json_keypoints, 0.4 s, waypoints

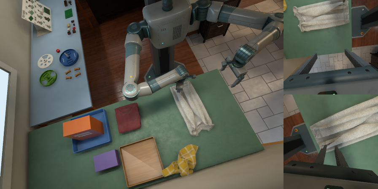R 444 -47 101, -1 0 -100, 89 -45 -1, 34. L 541 239 265, 0 0 -100, -100 -3 0, 120. Base. Camera 898 -292 1244, -40 -4 -91, 27 95 -16
{"right": {"points": [445.3, -46.9, 220.9, 419.9, -34.7, 101.1, 468.5, -59.3, 100.7]}, "left": {"points": [541.2, 238.9, 384.6, 471.0, 237.4, 264.7, 611.2, 241.2, 264.5]}, "base": [0.0, 0.0, 0.000]}

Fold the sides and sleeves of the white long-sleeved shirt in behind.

{"right": {"points": [509.5, -35.2, 220.9, 494.0, -12.8, 100.9, 524.8, -57.7, 100.9]}, "left": {"points": [541.2, 239.0, 384.7, 470.9, 237.5, 264.8, 611.1, 241.3, 264.6]}, "base": [-0.2, 0.0, 0.000]}
